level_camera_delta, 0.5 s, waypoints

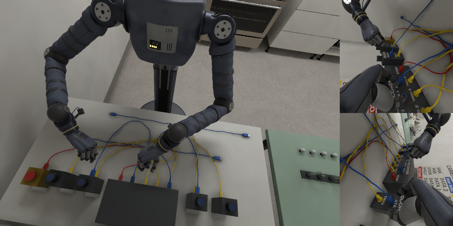R -304 721 163, -14 77 -62, 97 -1 -24, 14, tips 15 27 125, 15 68 126, 7 44 71, -10 41 64, -22 40 58. L -46 721 125, -5 77 -63, 100 2 -7, 15, tips 16 -26 125, 15 -68 125, 6 -44 72, -10 -40 64, -22 -39 58. Base. Camera 850, 6 87 49, 100 -7 0

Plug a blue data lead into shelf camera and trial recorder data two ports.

R444506568501567501500t500500500i500500500m500500503r500499501l501499502 L644505541500435499499t500500500i500500500m500500502r500500501l501500501 B500500500
